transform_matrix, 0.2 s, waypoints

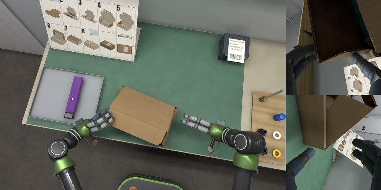R 546 -37 890, 24 90 -37, -6 39 92, 72, tips 0 -45 145, 12 44 147, -12 44 146. L 515 281 899, 62 -75 21, 51 19 -84, 67, tips 0 43 146, 12 -41 147, -12 -41 147. Base. Camera 391 128 1760, 25 4 -97, 19 -98 1
right matrix: -0.968 -0.061 0.242 0.546 0.200 0.391 0.898 -0.037 -0.150 0.918 -0.366 0.890; gripper: 0.072; thumb: 0.000 -0.045 0.145; index: 0.012 0.044 0.147; middle: -0.012 0.044 0.146
left matrix: -0.591 0.510 0.625 0.515 -0.634 0.186 -0.751 0.281 -0.499 -0.840 0.213 0.899; gripper: 0.067; thumb: 0.000 0.043 0.146; index: 0.012 -0.041 0.147; middle: -0.012 -0.041 0.147
base: 0.000 0.000 0.000

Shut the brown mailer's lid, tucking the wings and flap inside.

right matrix: -0.967 -0.205 0.150 0.581 0.063 0.380 0.923 -0.034 -0.246 0.902 -0.354 0.882; thumb: 0.000 -0.044 0.146; index: 0.012 0.044 0.146; middle: -0.012 0.045 0.146
left matrix: -0.592 0.511 0.624 0.516 -0.634 0.184 -0.751 0.281 -0.498 -0.840 0.215 0.899; gripper: 0.064; index: 0.012 -0.037 0.147
